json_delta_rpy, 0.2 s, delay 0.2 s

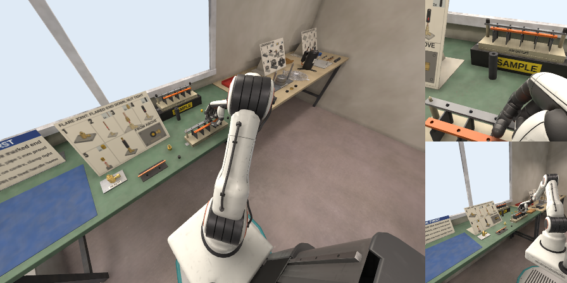R 520 -325 82, 0 52 -86, 100 -2 -1, 1, tips 25 49 155, 26 78 157, 10 64 91, -14 61 81, -31 59 73. Base. Head -41 48. Camera 0 103 669, 50 -44 -74, -66 -76 0

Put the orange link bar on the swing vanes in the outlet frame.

{"arm": {"position": {"x": -0.1, "y": 0.0, "z": -0.3}}}
